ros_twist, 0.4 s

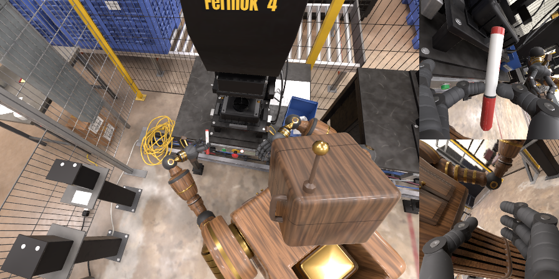R 294 -149 193, -23 95 -20, 68 2 -73, 33, tips 0 -26 145, 23 25 146, 0 25 147, -23 25 147. L 535 27 156, 0 -96 -26, -62 -21 76, 12, tips 0 18 129, 23 -83 143, 0 -12 131, -23 -89 139. Camera 102 169 1161, 40 -14 -90, -54 -83 -11

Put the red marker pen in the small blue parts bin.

right_twist: {linear: {x: 0.152, y: 0.157, z: 0.044}, angular: {x: 0.32, y: 0.11, z: -0.65}}
right_gripper: {position: 0.033}
right_thumb: {thumb_x: 0.000, thumb_y: 0.000, thumb_z: 0.000}
right_index: {index_x: 0.000, index_y: 0.000, index_z: 0.000}
right_middle: {middle_x: 0.000, middle_y: 0.000, middle_z: 0.000}
right_ring: {ring_x: 0.000, ring_y: 0.000, ring_z: 0.000}
left_twist: {linear: {x: -0.151, y: 0.005, z: 0.062}, angular: {x: -0.46, y: 0.26, z: -0.01}}
left_gripper: {position: 0.000}
left_thumb: {thumb_x: 0.000, thumb_y: 0.000, thumb_z: 0.000}
left_index: {index_x: 0.000, index_y: 0.000, index_z: 0.000}
left_middle: {middle_x: 0.000, middle_y: 0.000, middle_z: 0.000}
left_ring: {ring_x: 0.000, ring_y: 0.013, ring_z: 0.007}
